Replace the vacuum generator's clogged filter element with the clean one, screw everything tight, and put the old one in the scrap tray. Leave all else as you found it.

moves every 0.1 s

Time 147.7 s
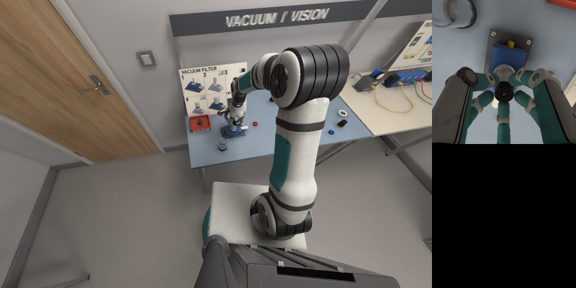C560 R529672387500600500542500591032t500476647i523493647m514519646r485520647l478493646e542543310

R501499499500447500500
R501499499500447500500
R500499499500447500500
R501499499500447500500
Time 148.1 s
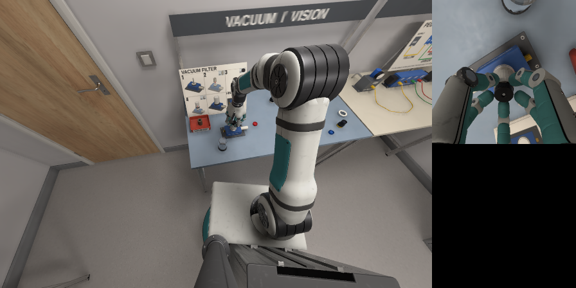C560 R529672387500600500465500594032t500476647i523493647m514519646r485520647l478493646e542543310

R501499499500447500500
R501499499500447500500
R501499499500447500500
R501499499500447500500
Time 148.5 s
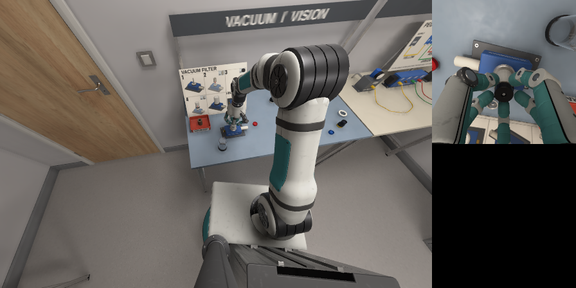C560 R529672387500600500409500541032t500476647i523493647m514519646r485520647l478493646e542544310

R501499499500451500500
R501499499500469500500
hold
hold
